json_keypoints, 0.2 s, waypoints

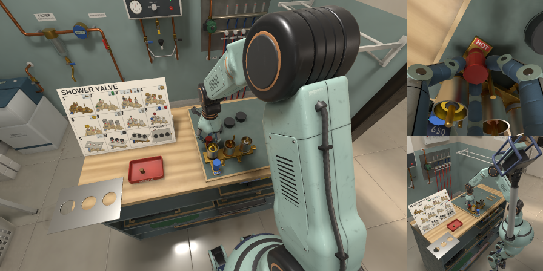R 469 31 72, -1 0 -100, -1 -100 0, 28, tips 0 -22 148, 21 12 148, -18 11 148. Base. Head -17 52. Camera 44 188 669, 59 -18 -78, -30 -96 0
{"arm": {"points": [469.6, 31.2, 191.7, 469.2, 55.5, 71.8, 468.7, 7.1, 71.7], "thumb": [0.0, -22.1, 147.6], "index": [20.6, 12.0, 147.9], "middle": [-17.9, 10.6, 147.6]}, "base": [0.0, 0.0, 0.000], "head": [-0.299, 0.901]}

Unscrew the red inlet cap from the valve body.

{"arm": {"points": [469.8, 30.9, 191.4, 469.2, 46.5, 71.4, 468.9, 15.5, 71.4], "thumb": [0.0, -4.8, 138.0], "index": [-2.4, -1.0, 133.3], "middle": [3.6, -1.9, 133.0]}, "base": [-0.1, 0.1, 0.000]}
